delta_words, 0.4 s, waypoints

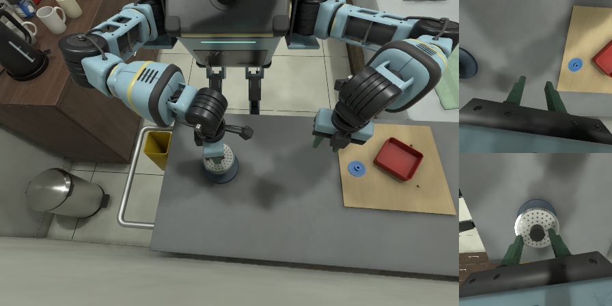R -64 588 256, 0 100 0, 9 0 -100, 51. L 227 535 245, 0 100 0, 97 0 -26, 40. Base. Camera 709, -4 92 39, 100 5 0

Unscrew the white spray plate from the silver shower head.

R left 1 down 4 cw 5 L right 0 ccw 1 open 1 B500500500
